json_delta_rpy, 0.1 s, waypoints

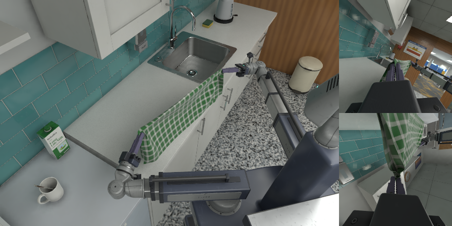R 664 -42 276, -12 98 16, -94 -16 29, 3. L 326 461 275, 85 -51 16, -51 -68 52, 3. Camera -328 482 1123, 66 -15 -74, -22 -98 0

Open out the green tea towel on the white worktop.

{"right": {"position": {"x": 0.9, "y": 1.0, "z": 0.2}, "rotation": {"roll": -0.7, "pitch": -0.2, "yaw": -0.3}, "grip": 0.00}, "left": {"position": {"x": 0.1, "y": 1.0, "z": 0.2}, "rotation": {"roll": 0.5, "pitch": 0.2, "yaw": 0.3}, "grip": 0.00}}
